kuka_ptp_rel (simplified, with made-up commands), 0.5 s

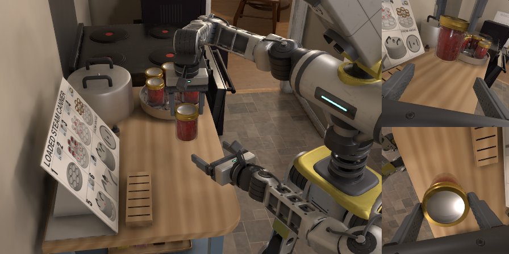R joints 71 83 -53 129 -80 106 -16, 308 -328 245, 0 0 -100, 88 -47 0, 70. L joints 72 15 -104 108 -35 -7 -76, 310 -203 178, 0 -98 -18, -100 0 0, 94. Torso joints 484. Base. Camera 840 490 891, -45 -67 -59, -83 55 1

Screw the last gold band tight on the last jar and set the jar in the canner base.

R: PTP_REL {A1 -2.45, A2 -0.31, A3 2.66, A4 -0.12, A5 -0.23, A6 0.60, A7 -59.19}
R: GRIP(57.5)
L: PTP_REL {A1 0.67, A2 -10.36, A3 -0.27, A4 -8.88, A5 1.83, A6 -1.33, A7 1.25}
